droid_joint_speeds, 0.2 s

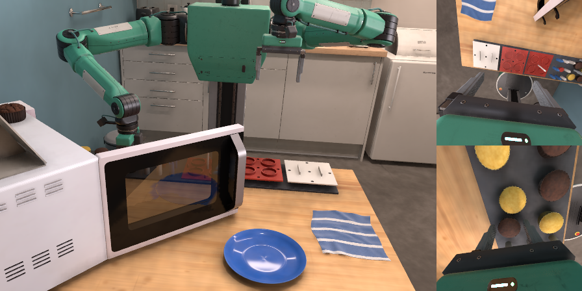R joints 82 51 -106 101 -99 69 -38, 563 -285 31, -1 1 -100, -100 -1 1, 60. L joints 103 42 -84 105 -77 101 -115, 548 182 359, 0 0 -100, 0 -100 0, 110. Torso joints 600. Base. Camera 1708 94 634, -91 -7 -41, -9 100 4

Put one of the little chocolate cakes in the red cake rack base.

[0.00, 0.00, 0.00, 0.00, 0.00, 0.00, 0.02, 0.61, 0.00, 0.00, 0.00, 0.00, 0.00, 0.00, 0.00, 0.00, 0.000, 0.000, 0.000, 0.00]
